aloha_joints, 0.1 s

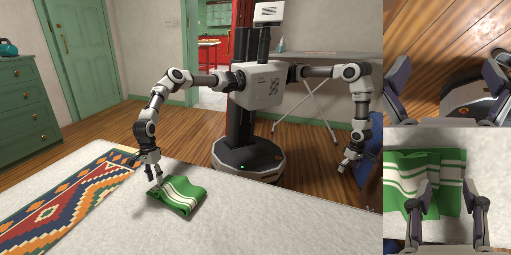R joints 138 70 58 -40 -56 15, 451 -774 573, 21 5 -98, -79 -58 -20, 45. L joints 107 0 89 0 -17 0, 563 248 407, 0 0 -100, 0 -100 0, 96. Torso joints 325. Camera 1101 -828 1122, -85 29 -45, 33 94 -3
[1.864, 0.001, 1.562, -0.004, -0.299, 0.003, 1.00, 2.402, 1.229, 1.008, -0.696, -0.976, 0.254, 0.47, 0.325]

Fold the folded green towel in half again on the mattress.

[1.864, 0.002, 1.561, -0.003, -0.299, 0.002, 1.00, 2.299, 1.207, 0.957, -0.564, -0.943, 0.166, 0.47, 0.325]
